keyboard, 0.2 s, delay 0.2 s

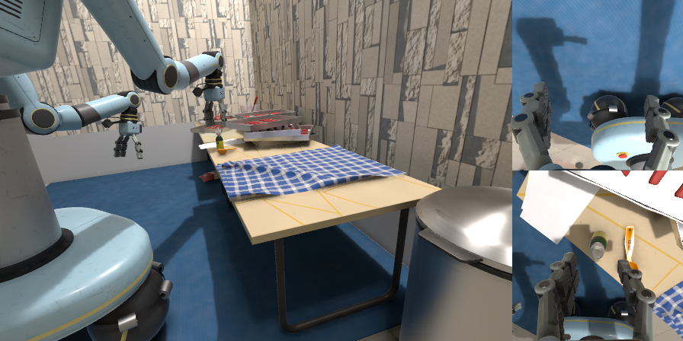R -167 144 1022, -6 100 5, 88 8 -47, 51. L -531 250 1000, -11 97 -21, 88 0 -48, 104. Camera 582, -2 32 95, 100 7 0

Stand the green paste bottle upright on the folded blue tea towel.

R> d1 f27 w4 k1 l1 x6
